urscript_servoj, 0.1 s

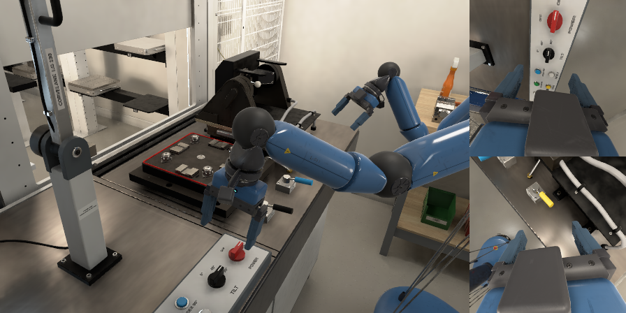R joints 2 19 127 31 -113 -43, 541 -123 152, 45 46 -76, 84 -51 19, 94. L joints 42 63 56 0 -109 -133, 580 669 180, 13 12 -98, -99 1 -13, 94. Torso joints 649. Camera 312 1147 653, 42 -77 -49, -87 -49 4
servoj([0.0300, 0.3303, 2.2229, 0.5443, -1.9694, -0.7576]) # right
rq_move(0) # right
servoj([0.7352, 1.0997, 0.9804, -0.0048, -1.9035, -2.3151]) # left
rq_move(0) # left
set_torso([0.649])

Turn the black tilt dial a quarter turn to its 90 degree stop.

halt
